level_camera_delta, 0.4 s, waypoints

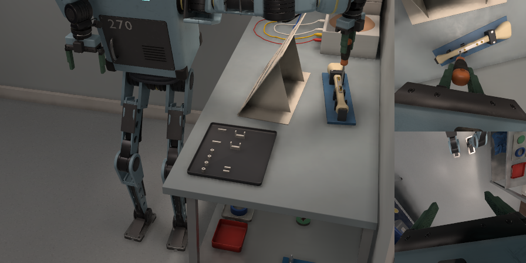R -408 857 1710, 0 100 0, 96 0 -29, 110. L 509 822 1751, 0 100 1, 71 -1 71, 31. Base. Camera 1060, -1 55 83, 100 2 0

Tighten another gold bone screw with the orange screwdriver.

R500500500 L499502500500604501491 B500500500
